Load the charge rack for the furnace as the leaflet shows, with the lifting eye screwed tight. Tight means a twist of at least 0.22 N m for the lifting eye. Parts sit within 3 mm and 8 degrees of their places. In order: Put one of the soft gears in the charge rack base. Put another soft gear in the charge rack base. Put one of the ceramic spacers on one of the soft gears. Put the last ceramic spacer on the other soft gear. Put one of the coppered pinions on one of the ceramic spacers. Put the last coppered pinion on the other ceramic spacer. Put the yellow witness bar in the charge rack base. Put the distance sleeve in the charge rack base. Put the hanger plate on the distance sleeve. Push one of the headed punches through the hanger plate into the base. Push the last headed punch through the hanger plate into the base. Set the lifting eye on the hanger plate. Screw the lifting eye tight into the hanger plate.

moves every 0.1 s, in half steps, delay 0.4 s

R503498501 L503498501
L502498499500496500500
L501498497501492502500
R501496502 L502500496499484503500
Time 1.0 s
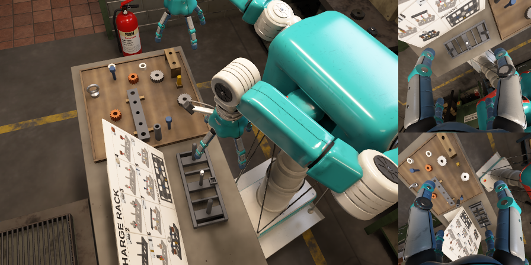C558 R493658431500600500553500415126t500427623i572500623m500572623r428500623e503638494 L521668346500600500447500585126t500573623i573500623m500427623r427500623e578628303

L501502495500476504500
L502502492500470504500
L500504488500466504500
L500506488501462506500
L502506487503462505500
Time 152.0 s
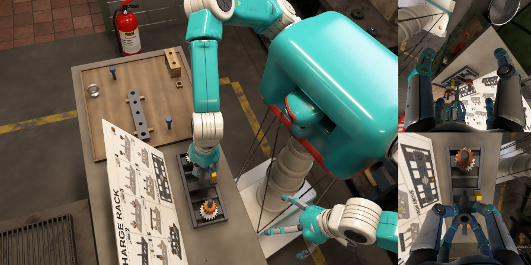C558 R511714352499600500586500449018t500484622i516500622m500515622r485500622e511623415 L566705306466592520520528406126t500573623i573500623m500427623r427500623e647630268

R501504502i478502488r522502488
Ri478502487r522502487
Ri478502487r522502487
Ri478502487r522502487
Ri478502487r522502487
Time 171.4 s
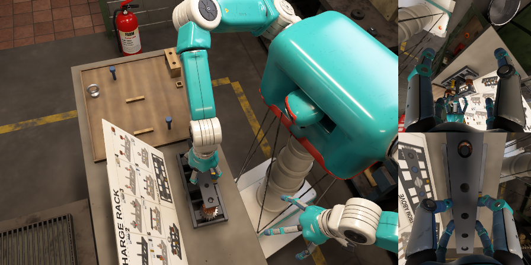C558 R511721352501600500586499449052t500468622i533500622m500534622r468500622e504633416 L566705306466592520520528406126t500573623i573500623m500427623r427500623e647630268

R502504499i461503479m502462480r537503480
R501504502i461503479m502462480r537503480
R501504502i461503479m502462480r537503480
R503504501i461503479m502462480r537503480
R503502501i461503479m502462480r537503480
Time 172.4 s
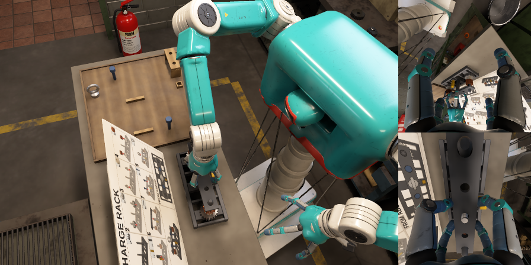C558 R511725352500600500586499449052t500468622i533500622m500534622r468500622e504636414 L567705306466592520520528406126t500573623i573500623m500427623r427500623e647630268

Ri461503478m502462479r537503480
R501498502t500515495i474502490m502475491r524502491
Rt500503499i495500499m500495499r505500499
Rt500499500i501500500m500501500r499500500
Rt500498500i502500500m500502500r498500500
Rt500497500i503500500m500503500r497500500
Rt500494500i505500500m500505500r493500500
Rt500490500i509500500m500509500r489500500
Rm500508500
R502496499t500495501i505500500m500505500r495500500
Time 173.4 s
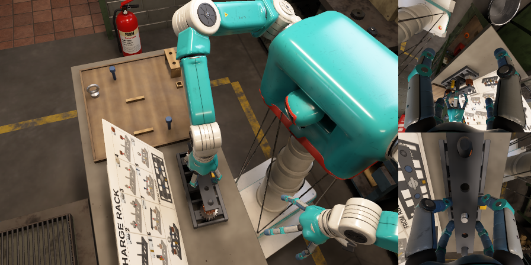C558 R511725352501600500586499449058t500466622i536500623m500536623r465500623e504636414 L566705306466592520520528406126t500573623i573500623m500427623r427500623e647630268

Rt500499501i501500500m500501500
hold
hold
hold
hold
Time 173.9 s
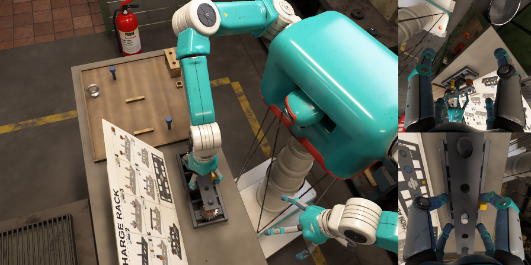C558 R511726352501600500586499449076t500455622i545500623m500545623r455500623e504636414 L566705306466592520520528406126t500573623i573500623m500427623r427500623e647630268

R501484502
R502468503
R500450504499500503500
R498440508
R488442528
R477452548
R468472565
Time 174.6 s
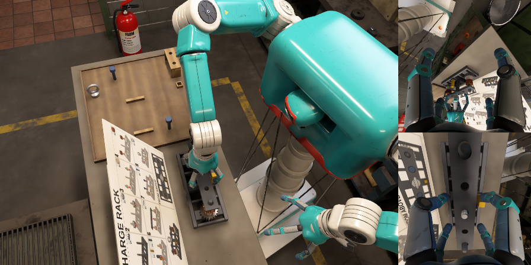C558 R511720352500600500586500449076t500455623i545500623m500545623r455500623e504632416 L566705306466592520520528406126t500573623i573500623m500427623r427500623e647630268

R466490573t500503500i497500500m500497500r503500500
R464498578t500506500i492500500m500492500r509500500
R464500581t500503500i497500500m500497500r503500500
R462502582t500505499i493500499m500493499r507500499
R463500579t500513497i482500496m500482496r517500496
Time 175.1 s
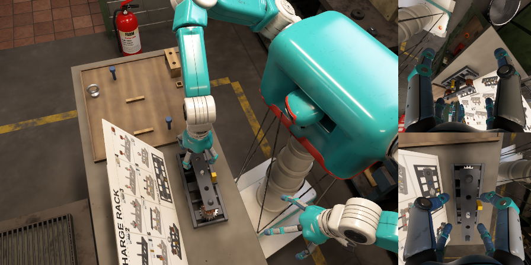C558 R505711363499600499586500449076t500456623i545500623m500545623r455500623e502626427 L566705306466592520520528406126t500573623i573500623m500427623r427500623e647630268

R463500579t500504500i495500500m500495500r505500500
R461500580t500511498i485500497m500485497r515500497
R461498580t500498501i505500502m500505502r496500502
R462496578t500500501i502500502m500502502r498500502
R465510567i505500502e504508555
